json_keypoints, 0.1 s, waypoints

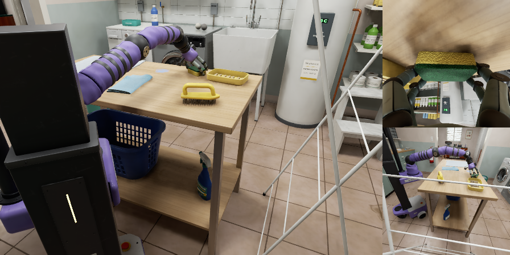R 571 -648 855, 19 -57 -80, 95 33 0, 91, tips 19 -54 147, 18 53 146, -18 50 147, -18 -51 146. Camera -699 -104 1257, 81 -32 -49, -37 -93 0
{"arm": {"points": [548.0, -580.6, 951.6, 518.7, -666.6, 855.4, 623.9, -630.3, 855.4], "thumb": [18.6, -54.2, 146.8], "index": [18.4, 53.1, 146.5], "middle": [-18.4, 50.5, 146.8], "ring": [-18.4, -51.1, 146.3]}}

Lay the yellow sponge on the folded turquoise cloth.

{"arm": {"points": [548.7, -580.3, 951.5, 526.9, -663.4, 855.4, 616.1, -633.4, 855.3], "thumb": [18.6, -50.8, 146.8], "index": [18.4, 49.0, 146.5], "middle": [-18.4, 47.0, 146.7], "ring": [-18.4, -47.0, 146.3]}}
